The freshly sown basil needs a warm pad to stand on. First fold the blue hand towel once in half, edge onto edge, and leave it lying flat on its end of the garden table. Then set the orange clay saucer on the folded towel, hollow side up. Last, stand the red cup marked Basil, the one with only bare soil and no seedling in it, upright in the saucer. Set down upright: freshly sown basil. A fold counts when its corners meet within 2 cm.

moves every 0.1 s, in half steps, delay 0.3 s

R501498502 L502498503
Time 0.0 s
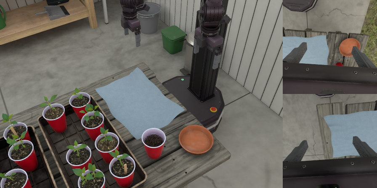C546 R480709544500600500549500413110e516679623 L558690474500600500549500413110e614573489

hold
R497496495496498505500
R491492484494494512500
R489486471491488518500
R489480456485482525500 L499498503
R492476442482478530500
R499472432477472533500
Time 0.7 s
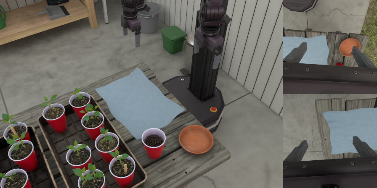C546 R479709542496600498551500414110e515679623 L558690474500600500549500413110e614573489

R514468422472464534500
R533468418471458532500
R556474420470452531500e453482499
R580488430471442525500e443476503
R603506448477434516500e443474503
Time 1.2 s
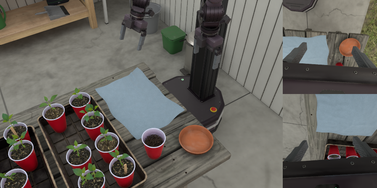C546 R479701522469591473573504431110e506677624 L557690474500600500549500413110e614573489

R616520468484428511500e440468498
R615522486491422511500e436456488
R594510495497422514500e436444478
R570498500501424519500e439434469
R549496507503428522500e442428465
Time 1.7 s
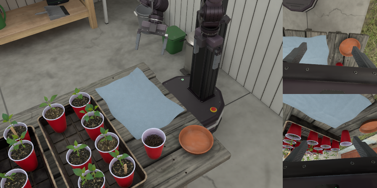C546 R504702506480576439598512482110e491670625 L557690474500600500549500413110e614573489

R532502522507430524500e446422467
R515510536512434524500e451416468
R497514548519440523500e458410468
R479516558523444523500e465410474
R463514562525450522500e471410479
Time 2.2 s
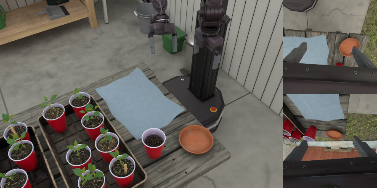C546 R519704508508578438583530548110e474652618 L557690474500600500549500413110e614573489

R450508564525458522500e477412482
R440500564526464521500e485412481
R434494563528468519500e490416485 L502498503
R432488560527474518500e495420489
R433484558523480516500e499428491 Le498502497
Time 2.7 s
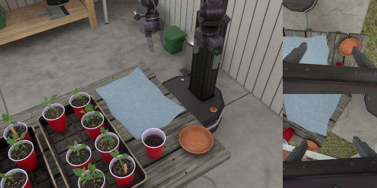C546 R510707524514592463545527585110e464628613 L557690474500600500549500413110e614573489

R437480553522486514500e503434493
R441478548521488512500e504444495
R449478543518492509500e505456497
R457478537515494507500e508462494
R466482528512496506500e508466494
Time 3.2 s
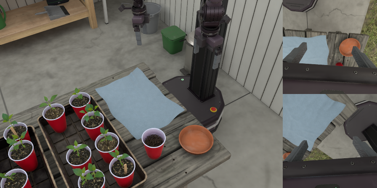C546 R492704539505599488523511597110e462607611 L558690474500600500549500413110e614573489

R476486522508498504500
R488490514505500504500
hold
R501498504
hold
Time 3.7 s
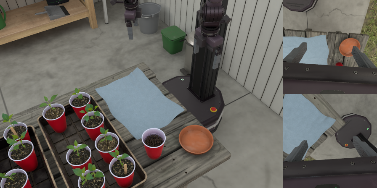C546 R482699547500600499519501598110e463597612 L558690474500600500549500413110e614573489

hold
hold
hold
hold
R502498506
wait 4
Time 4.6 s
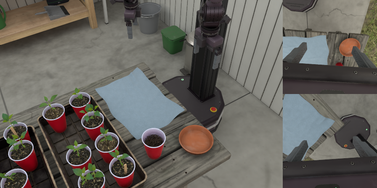C546 R482699548500600500519500598110e463596612 L558690474500600500549500413110e614573489

hold
L503498501498502501500
L504500499499506503500e510512498
L506500498499508503500e515520497
L507502495499510503500e518522497
L507504495501514504500e518524497
L508506497501516504500e520528498
L508506497501518504500e522532497
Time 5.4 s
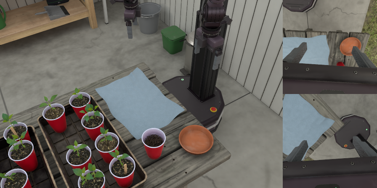C546 R482699548500600500519500598110e463596612 L558690474499600500546501411110e617574490

L506510501502522506500e522538497
L502512503502526506500e521542495
L499516506502530506500e518544495
L493518507503532508500e517548493
L488520511503536508500e513552491
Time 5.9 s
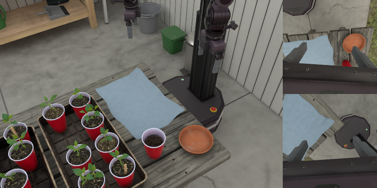C546 R482699547500600500519500598110e463596612 L560692472494600502531504405110e623581490

L485520513503540508500e506554488
L480520516501544509500e502554489
L477520519500546507500e494550485
L472518519500550507500e487550482
L468516517498552508500e485546481
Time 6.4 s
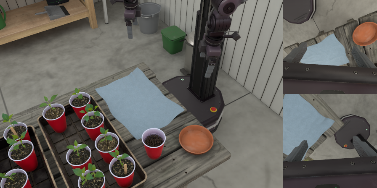C546 R482699547500600500519500598110e463596612 L557698474489599508498508400110e627593488

L468514517496554508500e477542482
L465510517496556508500e471532479
L466508514495558506500e465528478
L467506508493558505500
L470502506492556503500
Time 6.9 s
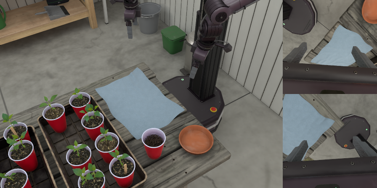C546 R482699547500600500519500598110e463596612 L549703478487598514451505413110e625605485

L474498501490554502500e466516482
L476494497490554502500e466512482
Re503500498 L479492495490552500500e461496483
Re503502498 L482490491490546500500e461490483
L481486484487548499500e464486483
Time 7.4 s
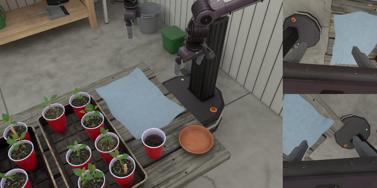C546 R482699547500600500519500598110e463596612 L540705480490599514413498451110e616611480

L485482481486548497500e465486485
L489482484488538496500e470488489
Re502502496 L495488486491530497500e474488491
L495488486493524497500e475486495
L495488489493520497500e479490495
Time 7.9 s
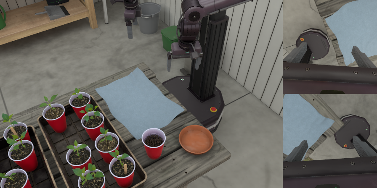C546 R482699547500600500519500598110e463596612 L535702476496600507400496494110e608609477

L497490492493516497500e482492495
L499492496496510498500
hold
hold
hold
